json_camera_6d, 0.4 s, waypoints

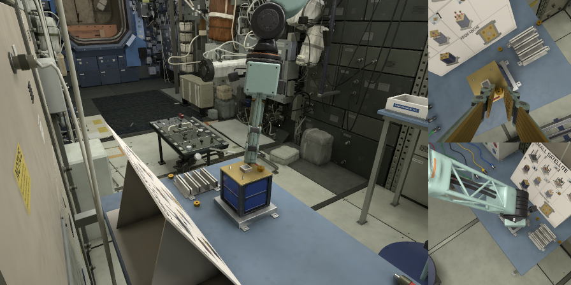R 102 30 778, -10 97 21, 12 -20 97, 25. Camera 1327, -1 -91 -42
{"arm": {"position": [0.102, 0.030, 0.778], "rotation": [-0.988, -0.124, 0.097, 0.120, -0.199, 0.973], "gripper": 0.025}}

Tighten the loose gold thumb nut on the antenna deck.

{"arm": {"position": [0.103, 0.030, 0.778], "rotation": [-0.852, 0.024, -0.523, -0.513, -0.234, 0.826], "gripper": 0.025}}
